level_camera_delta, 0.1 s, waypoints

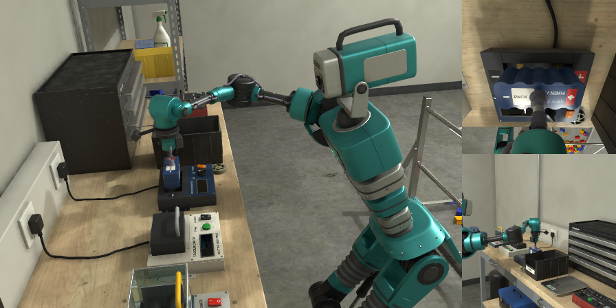R -214 620 1154, 0 100 0, -34 0 94, 0. Camera 720, -2 46 89, 100 5 0

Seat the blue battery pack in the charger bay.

R501506497500500500500
